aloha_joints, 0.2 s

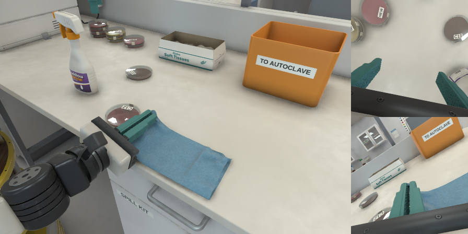R joints 70 101 88 98 -41 19 -50, 760 -169 953, 70 71 -6, 66 -68 -31, 5. L joints 8 27 -2 78 -9 74 -8, 633 290 1098, 0 0 -100, 0 -100 0, 110. Camera 750 -605 1286, 13 78 -61, 99 -17 -1
[0.143, 0.463, -0.032, 1.361, -0.149, 1.292, -0.133, 1.00, 1.216, 1.765, 1.529, 1.703, -0.716, 0.326, -0.880, 0.04]

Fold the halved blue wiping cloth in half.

[0.143, 0.463, -0.032, 1.361, -0.149, 1.292, -0.133, 1.00, 1.184, 1.666, 1.517, 1.646, -0.575, 0.335, -0.673, 0.00]
